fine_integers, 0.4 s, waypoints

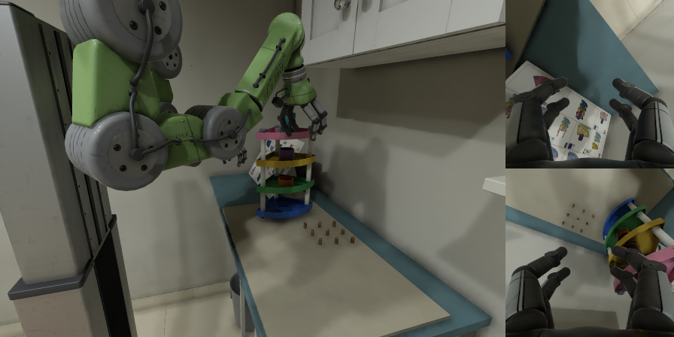R 477 65 369, 33 20 -93, -48 88 2, 65, tips 18 -41 146, 18 40 146, -18 41 146, -18 -41 146. L 357 528 167, 16 13 -98, -66 75 0, 66, tips 18 41 147, 18 -41 147, -18 -41 147, -18 41 147. Base. Camera 147 -586 478, 25 92 -29, 96 -26 0
47682,6508,36908,-6776,26807,1579,6504,1846,-4059,14625,1842,4044,14613,-1842,4090,14640,-1842,-4060,14643,35736,52794,16684,-10419,27552,1048,6618,1850,4129,14673,1842,-4089,14664,-1842,-4091,14673,-1842,4064,14669,0,0,0

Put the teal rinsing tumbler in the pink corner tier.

46939,-748,32682,-7796,26262,1696,6511,1842,-4075,14625,1842,3993,14615,-1842,4040,14642,-1842,-4013,14645,35713,52690,16784,-10413,27540,1079,6617,1850,4111,14673,1842,-4094,14693,-1842,-4127,14675,-1842,4100,14671,11,-7,0
